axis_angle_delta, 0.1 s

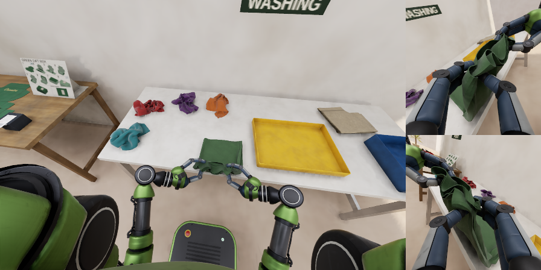R 378 -67 221, 66 75 -6, 69 -57 45, 0, tips 0 -9 145, 12 6 147, -12 6 148. L 381 51 220, 66 -75 -7, -69 -57 -45, 0, tips 0 7 145, 12 -7 147, -12 -10 147. Base. Head 8 52. Camera 105 10 790, 61 9 -79, 14 -99 0

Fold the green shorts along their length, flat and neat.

right position: 0.7 -0.1 3.3; rotation: 0.85 0.27 -0.44 6.8; thumb: 0.0 3.2 -2.1; index: 0.0 -2.7 -1.5; middle: 0.0 -2.9 -1.7
left position: 0.6 0.1 3.4; rotation: -0.86 0.26 0.44 6.8; thumb: 0.0 -3.1 -2.1; index: 0.0 2.6 -1.5; middle: 0.0 2.8 -1.5
base: 0.0 0.0 0.0
